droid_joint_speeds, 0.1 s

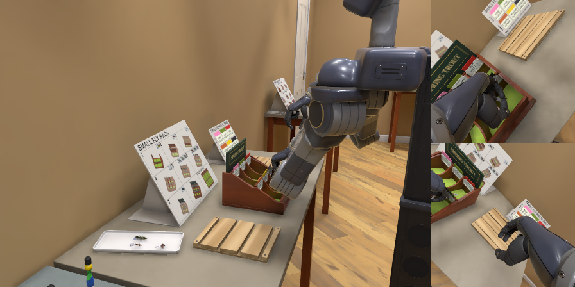R joints 77 54 -33 84 66 -103 -45, 416 -498 216, 0 1 -100, 91 42 0, 24, tips 15 27 124, 24 66 125, 7 66 125, -10 40 66, -21 39 59. L joints -44 43 -41 69 -8 -90 68, 367 -238 68, 0 0 -100, -98 18 0, 0, tips 18 -36 106, 19 -54 108, 7 -45 66, -10 -41 59, -21 -41 53. Torso joints 652. Base. Camera -115 1057 576, 50 -82 -26, -85 -52 0

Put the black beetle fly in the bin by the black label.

[0.00, 0.00, 0.00, 0.00, 0.00, 0.00, 0.00, 0.75, 0.000, 0.000, 0.000, 0.000, 0.000, 0.000, 0.000, 0.000, 0.000, 0.000, 0.000, 0.000, 0.000, 0.000, 0.000, -0.01, -0.07, -0.02, -0.10, -0.04, 0.15, 0.06, 1.00, 0.000, 0.000, 0.000, 0.000, 0.000, 0.000, 0.000, 0.000, 0.000, 0.000, 0.000, 0.000, 0.000, 0.000, 0.000, 0.000, 0.000, 0.000, 0.00]
